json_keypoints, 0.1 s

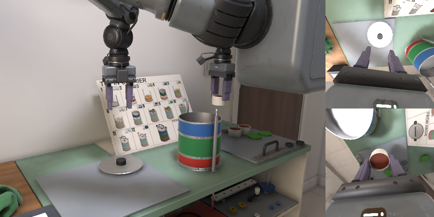R 348 -121 217, 0 0 -100, 99 -14 0, 54. L 419 266 217, 0 0 -100, -25 -97 0, 50. Base. Camera -370 693 414, 78 -59 -23, -60 -80 1
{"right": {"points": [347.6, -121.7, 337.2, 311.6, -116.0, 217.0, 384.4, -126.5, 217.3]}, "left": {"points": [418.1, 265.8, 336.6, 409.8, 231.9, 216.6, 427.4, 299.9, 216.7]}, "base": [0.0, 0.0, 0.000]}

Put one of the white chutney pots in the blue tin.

{"right": {"points": [325.9, -94.4, 339.2, 292.1, -88.8, 219.1, 360.1, -98.5, 219.2]}}
